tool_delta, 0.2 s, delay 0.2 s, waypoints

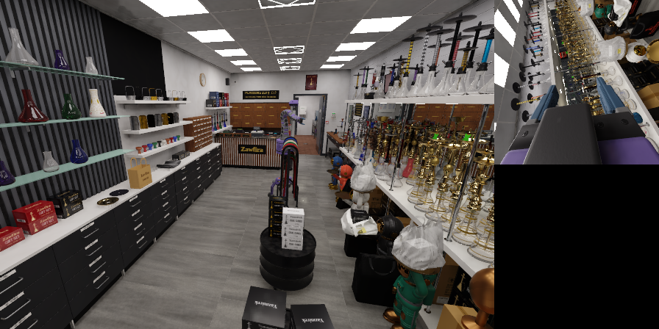R 925 304 3571, 37 14 -92, -5 99 13, 75. Base. Camera 1003, 0 27 96, 100 1 0

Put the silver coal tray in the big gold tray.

R498500501500500500500 B438607514
